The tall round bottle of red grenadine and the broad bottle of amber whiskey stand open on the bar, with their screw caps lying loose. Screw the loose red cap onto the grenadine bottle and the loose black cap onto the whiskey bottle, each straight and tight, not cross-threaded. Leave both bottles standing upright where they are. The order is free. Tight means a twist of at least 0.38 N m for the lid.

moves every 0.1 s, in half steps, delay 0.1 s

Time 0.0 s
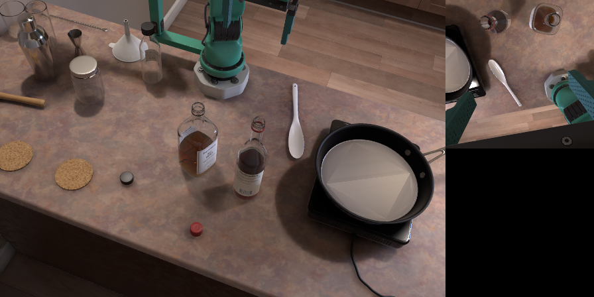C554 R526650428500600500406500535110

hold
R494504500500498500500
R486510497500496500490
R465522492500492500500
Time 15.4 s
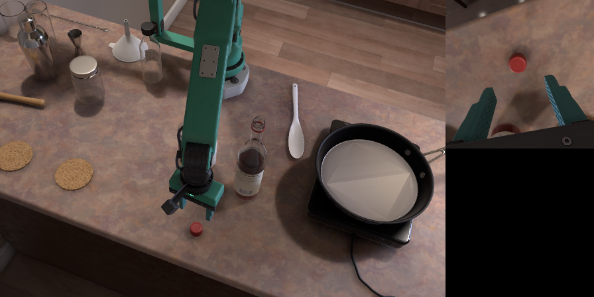C554 R499742374500600501406500535059

R500530500497458500500
R500514500
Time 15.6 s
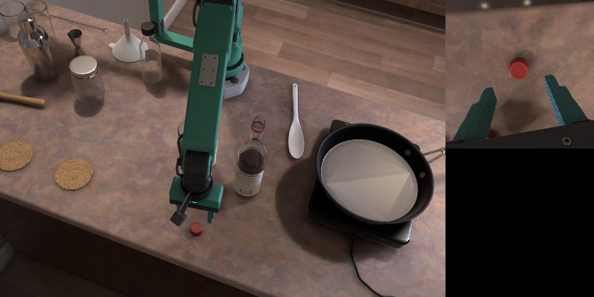C554 R499746374500600500401500516059

R500506500500494500500
R500502500
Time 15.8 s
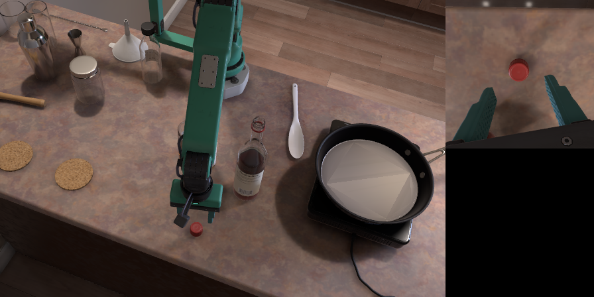C554 R499747374500600499401500511059

hold
hold
R500510500
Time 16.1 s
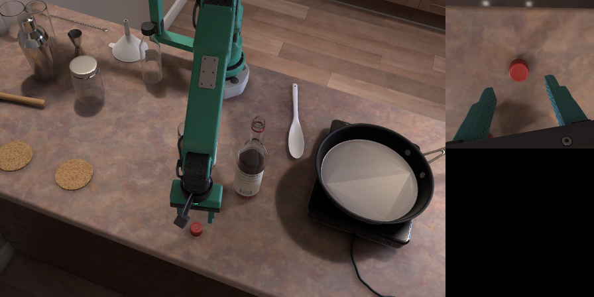C554 R499747374500600500401500511059

R500522500500500500497
R501540501500500500497
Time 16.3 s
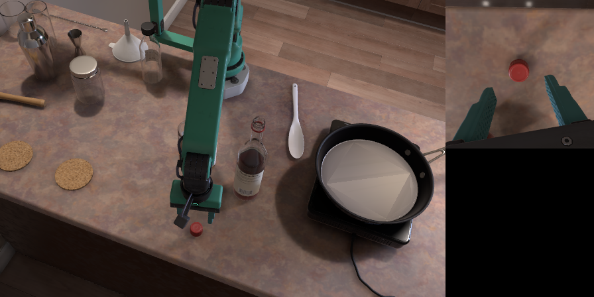C554 R499748374500600500401500511059

R501550501500500500496
R503556500
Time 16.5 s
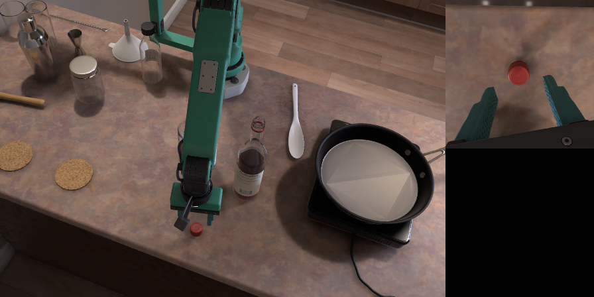C554 R499751374500600500401500511053

R500554500
R500546500
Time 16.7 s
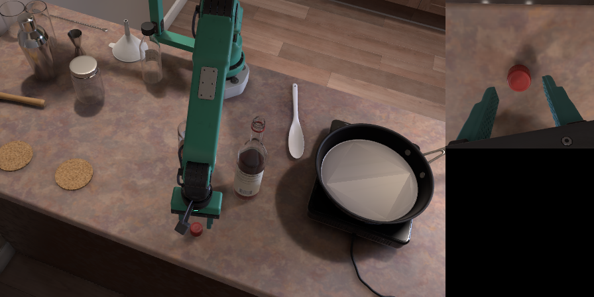C554 R500756374500600500401500511053

R500536500500500500495
R500524500
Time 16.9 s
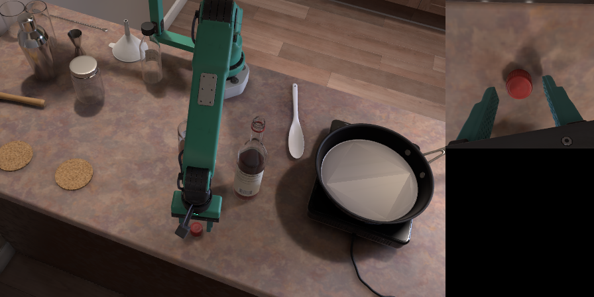C554 R500760374500600500401500511048

R500516500
R500510500
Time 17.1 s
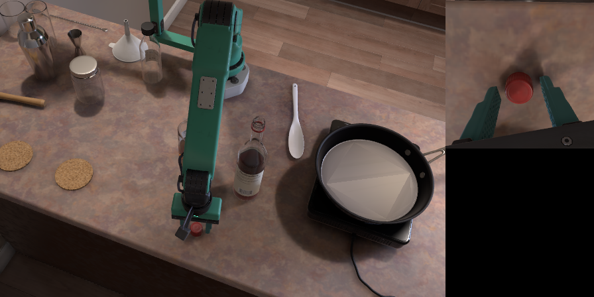C554 R500762374500600500401500511048

R500506500500500500460
R500504500500500500460
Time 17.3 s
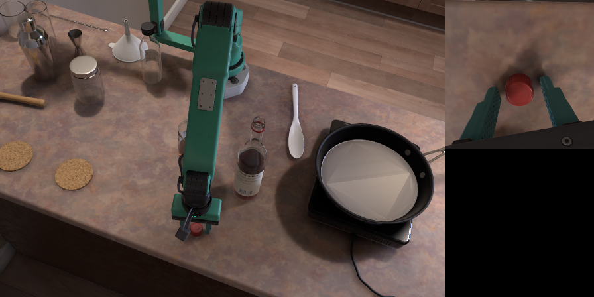C554 R500763374500600500401500511038

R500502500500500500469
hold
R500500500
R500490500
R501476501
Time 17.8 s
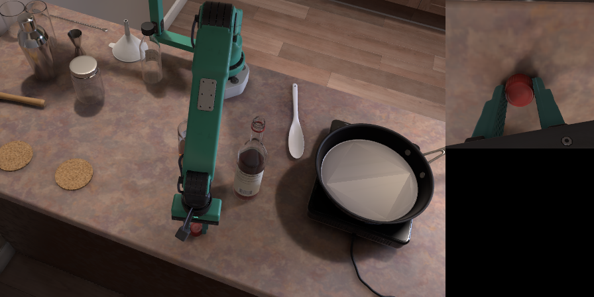C554 R500763374500600500401500511032

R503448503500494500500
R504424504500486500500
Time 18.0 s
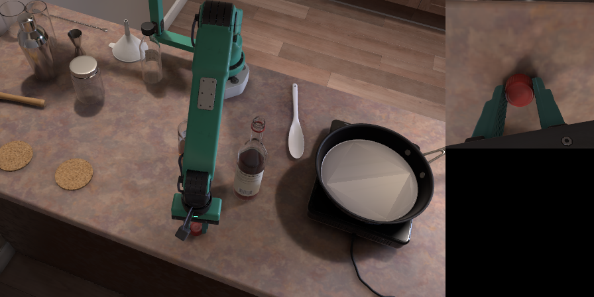C554 R500762374500600500401500511032

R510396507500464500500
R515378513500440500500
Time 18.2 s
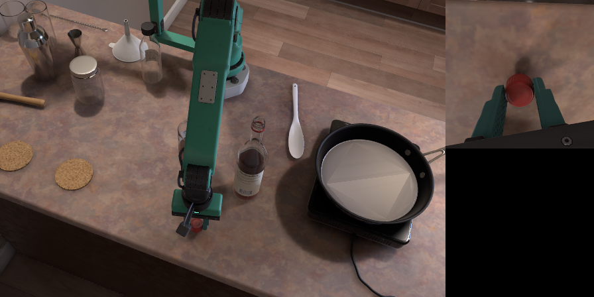C554 R500756374500600500400500508032

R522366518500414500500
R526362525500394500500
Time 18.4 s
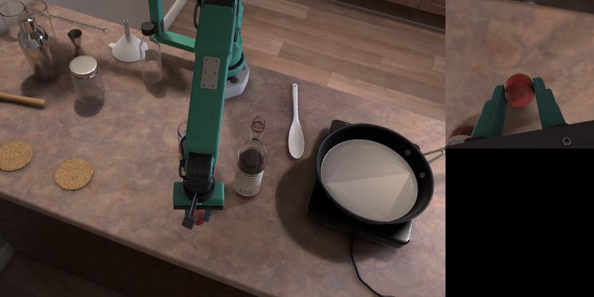C554 R501746375500600499400500493033

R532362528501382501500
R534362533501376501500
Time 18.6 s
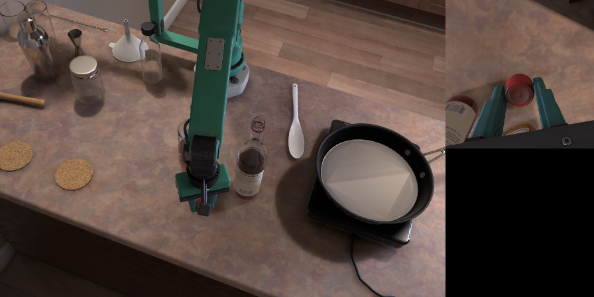C554 R503734377500600499407500464033

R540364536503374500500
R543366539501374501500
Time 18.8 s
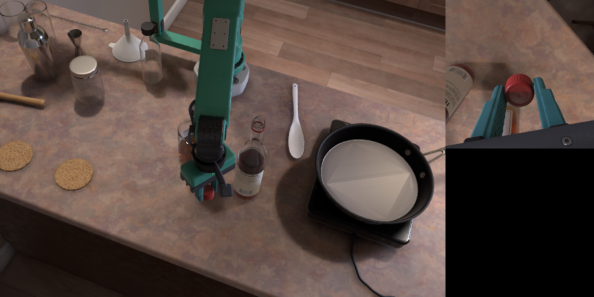C554 R506722380500600499425500434033

R546370542500374500500
R550372547500374500500
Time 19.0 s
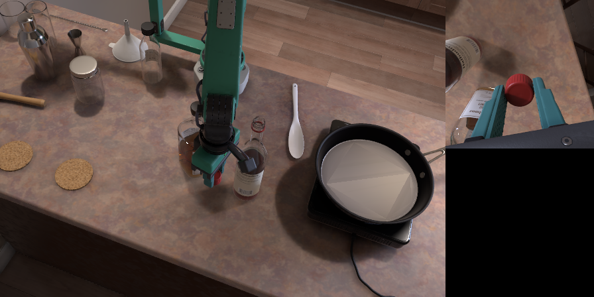C554 R510711383500600500455500411032

R554376548500374500500
R557378551501374501500
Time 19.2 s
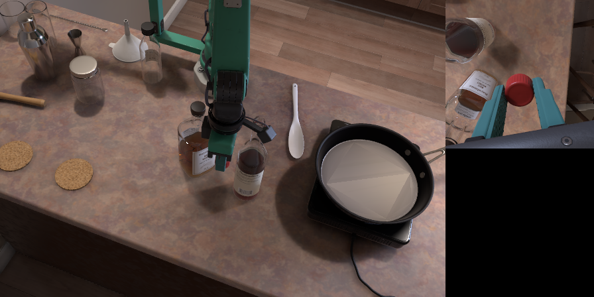C554 R514700387500600499490499400032

R559382554501374501500
R562390557501376501500
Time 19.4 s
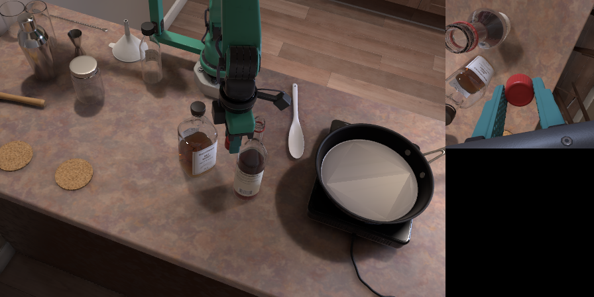C554 R519689391500600499527500404032

R559408557500384500500
R554430551500396500500
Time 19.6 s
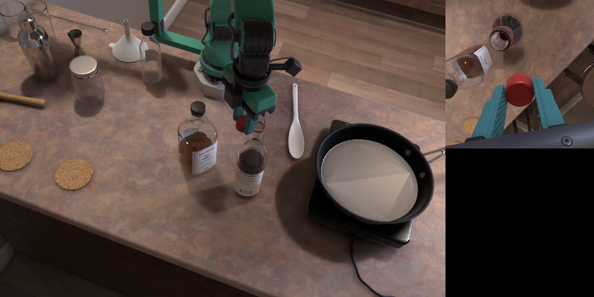C554 R524679396500600500560500420032

R543458539500422500500
R530480526501446501500
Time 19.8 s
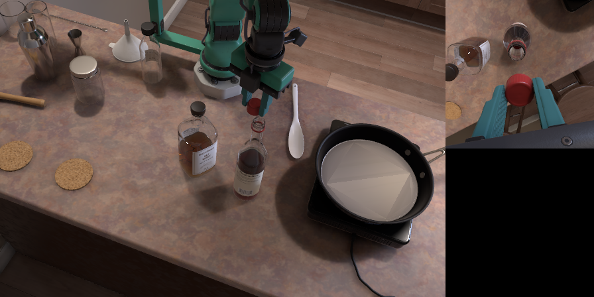C554 R529672400500600499582500443032

R517496515501470501500
R507500507
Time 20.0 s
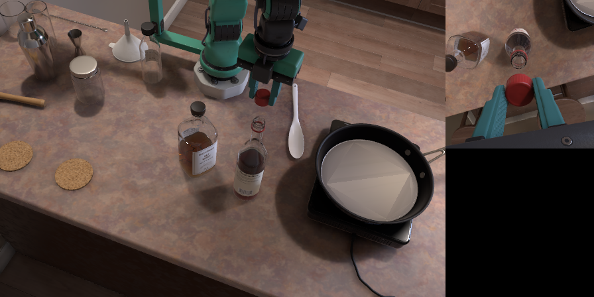C554 R532670403500600500592500460032

R503500503500496500500
hold
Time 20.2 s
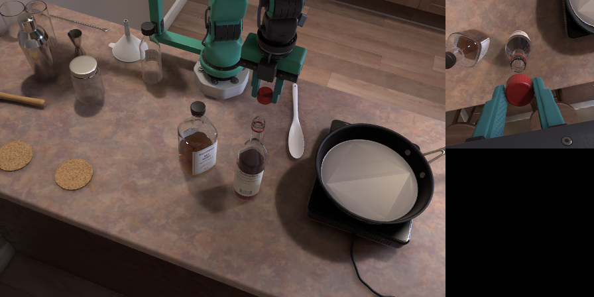C554 R533670404500600500594500465032

R500500500
hold
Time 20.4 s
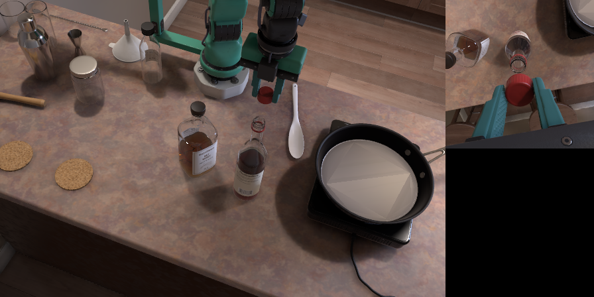C554 R533670404500600500594500466032

R500506500
R499518501
R497536500
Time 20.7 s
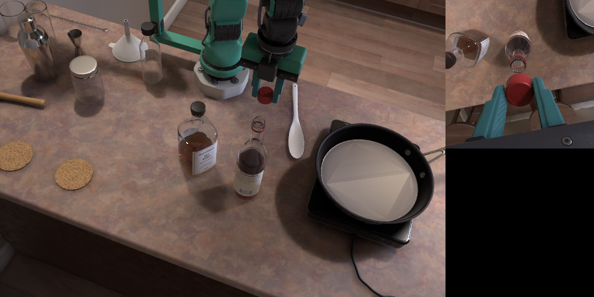C554 R533670404500600500594500466032

R496554501
R496566501
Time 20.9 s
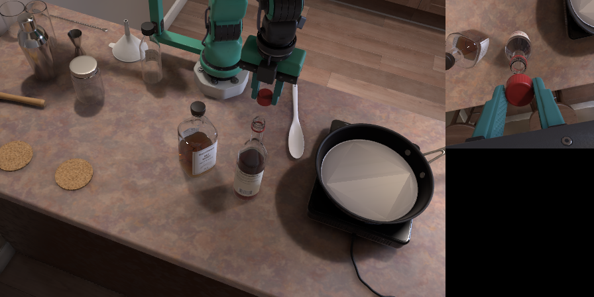C554 R533673404500600500594500465032

R496568501
R499562501
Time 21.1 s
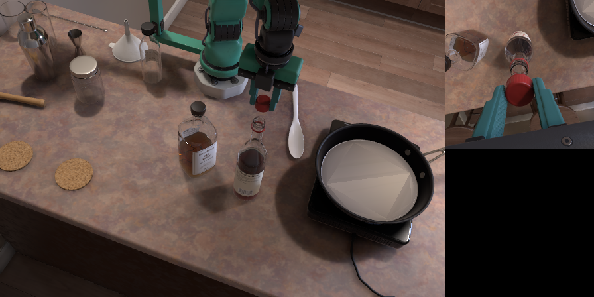C554 R532678404500600500594500465032

R500552500
R500542500
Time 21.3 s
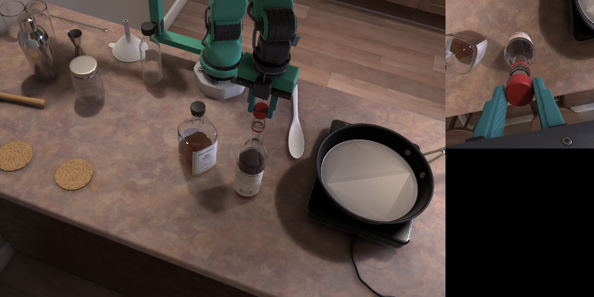C554 R532684404500600500594500465032

R500532500
R500526500
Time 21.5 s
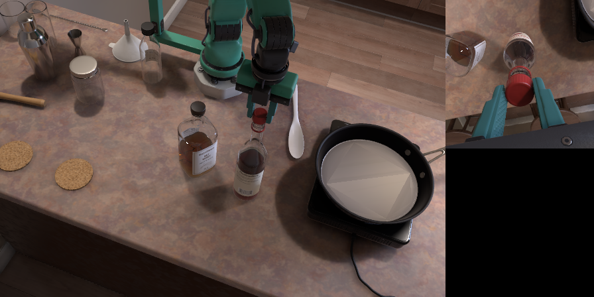C554 R532688404500600500594500465032

R500520500
R500516500
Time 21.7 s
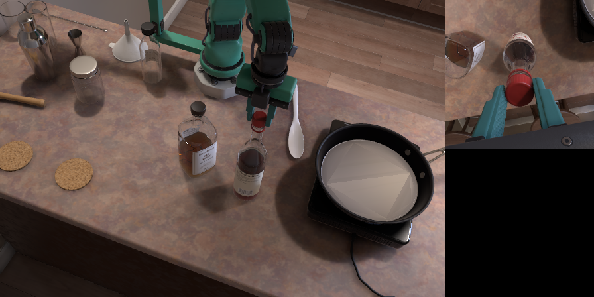C554 R532690404500600500594500465032

R500514500
R500510500
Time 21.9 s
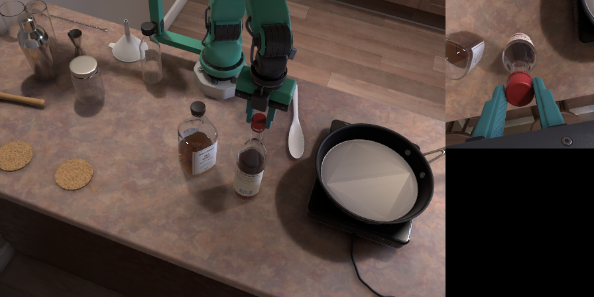C554 R532692404500600500594500465032

hold
hold
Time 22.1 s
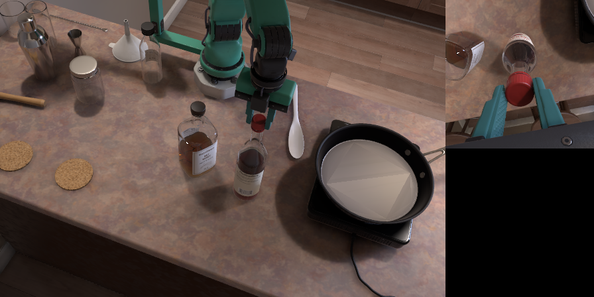C554 R532692404500600500594500465032

R500508500500524500500
R500508500500550500500
R500508500500582500500
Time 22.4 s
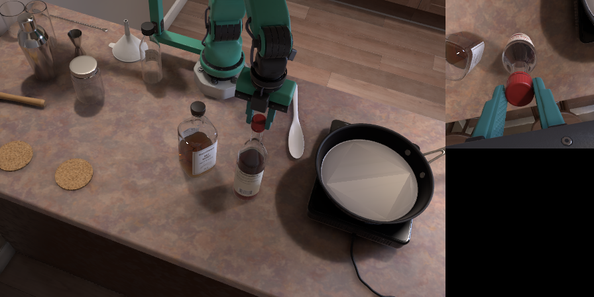C554 R532692404500600500593500463032

R500508500500604500500
R500508500500618500500
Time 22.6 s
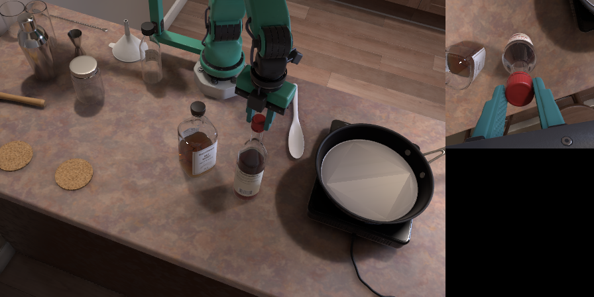C554 R532692404500600500583500445032

R500508500500622500500
R500508500500624500500
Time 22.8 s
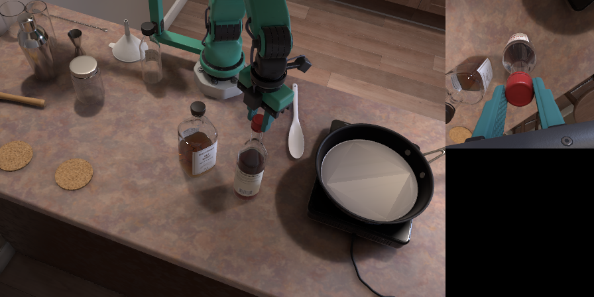C554 R532692404500600500560500420032

R500508500500624500500
R500508500500624500500
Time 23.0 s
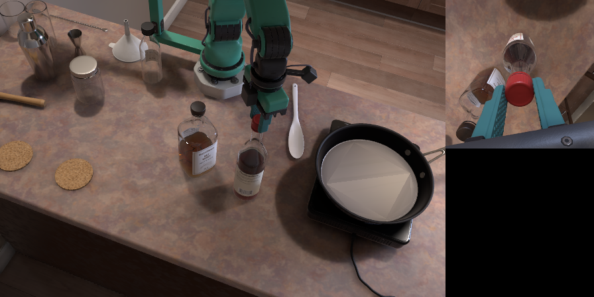C554 R532692404500600500528500404032

R500508500500624500500
R500508500499626501500
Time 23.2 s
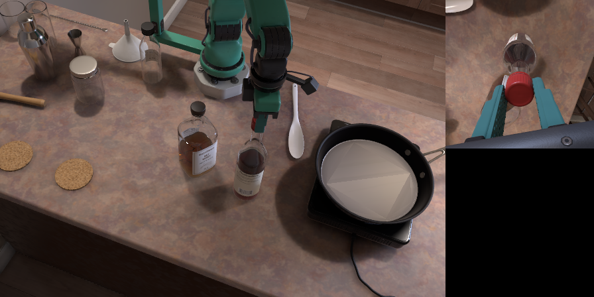C554 R532692404500600501493501400032

R500506500499626501500
R500506500500626500500
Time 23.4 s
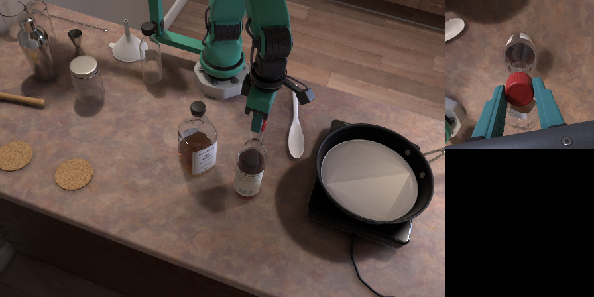C554 R532692404500600500458500409032

R499506499500624500500
R499506499500624500500
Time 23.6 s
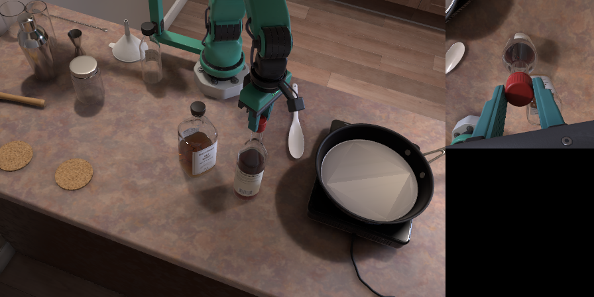C554 R532692404500600500428500431032

R499506499500624500500
R499506499500626500500
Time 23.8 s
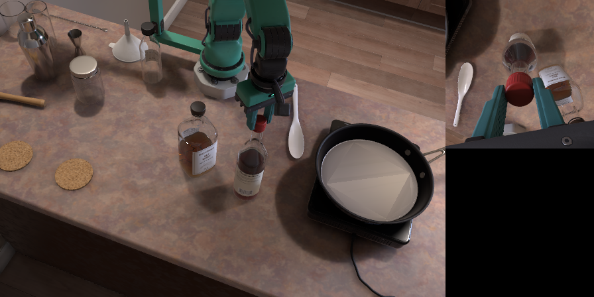C554 R532692404500600500408500460032

R500506500500626500500
R500506500500626500500
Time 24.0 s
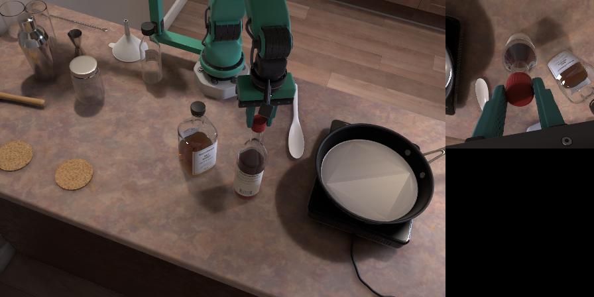C554 R532692404500600500400500496032

R500506500500626500500
R499504499500624500500
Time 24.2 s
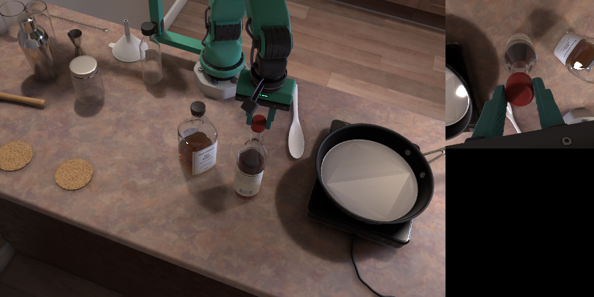C554 R532692404500600500405500532032

R499504499500624500500
R497510500500622500500
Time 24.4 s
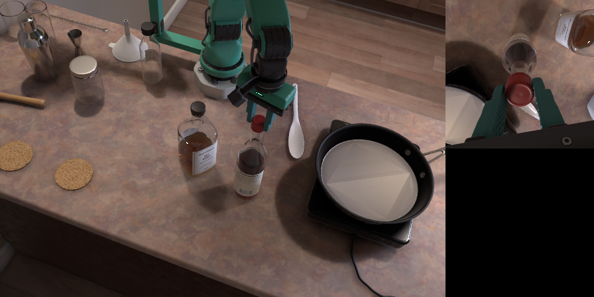C554 R532693404500600500423500564032

R499524501500622500500
R499536501500622500500
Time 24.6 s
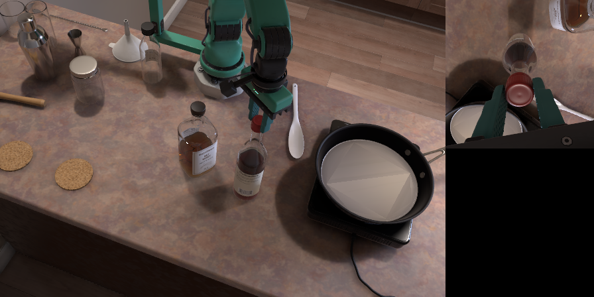C554 R532693404500600500450500587032

R499538501500622500500
R499538501503622500500
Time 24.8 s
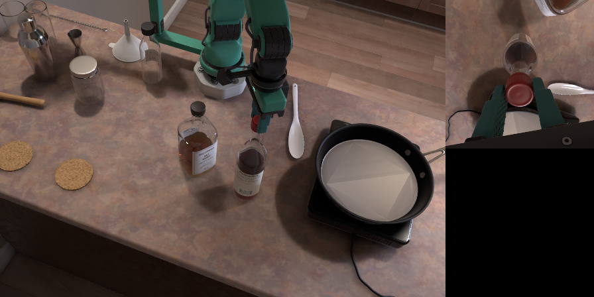C554 R532693404500600499483501599032

R499538501503608500500
R500500500500496500500
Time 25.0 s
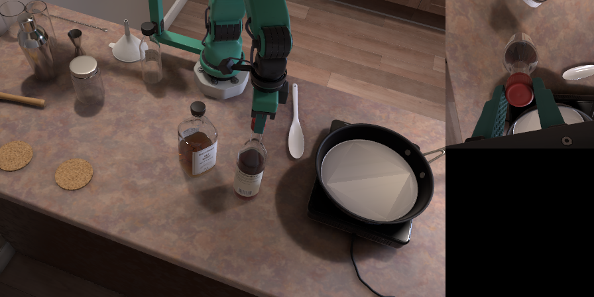C554 R532693404500600499518501598032

hold
hold
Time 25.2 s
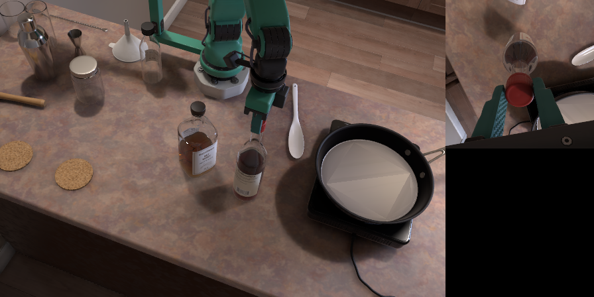C554 R532693404500600499536501593032

hold
hold
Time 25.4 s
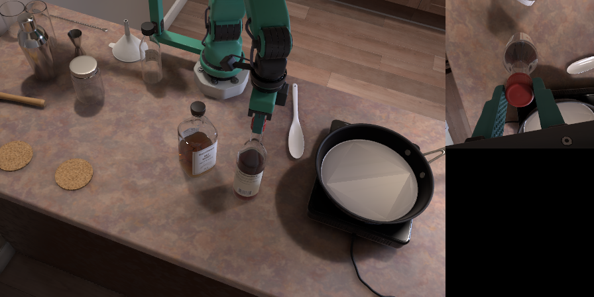C554 R532693404500600499519501598032

hold
hold
